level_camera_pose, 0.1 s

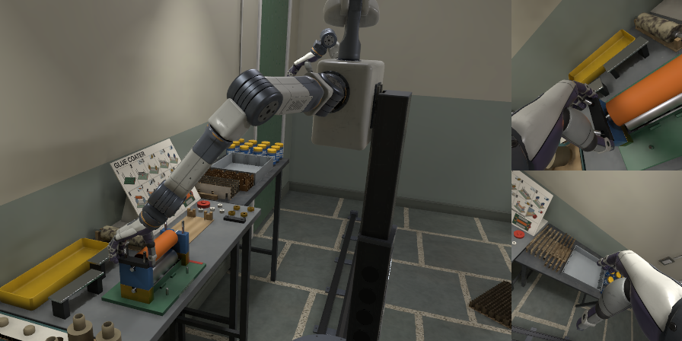R 209 185 1913, 0 100 0, -91 0 40, 96, tips 15 -12 123, 21 106 124, 4 106 125, -13 107 122, -28 104 102. L -297 569 987, -2 100 1, 95 2 -31, 81, tips 15 0 125, 21 -96 125, 4 -96 125, -13 -90 122, -27 -91 108. Base. Camera 701, 1 30 95, 100 -4 0
R552546728500600500409500540096t500500500i500500500m500500500r500500500l500500500 L426642497498600501595502469081t500500500i500500500m500500500r500500500l500500500 B500500500

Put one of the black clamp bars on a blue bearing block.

L426643497499600501595502469067t502470499i499518501m500512500l500502501
